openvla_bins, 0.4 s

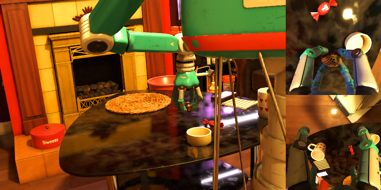R 421 -122 1004, 8 96 26, -92 -3 40, 126, tips 0 -73 123, 72 0 123, 0 72 123, -72 0 123. L 150 41 1088, 8 96 26, 86 7 -51, 34, tips 0 23 123, 25 0 123, 0 -25 123, -21 0 123. Camera 436, -8 -96 -26

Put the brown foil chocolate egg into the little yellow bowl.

128 128 128 128 128 128 255 128 128 128 128 128 128 128 128 128 128 128 128 143 149 80 128 128 128 39 128 128 128 128 128 128 128 128 128 128 128 128
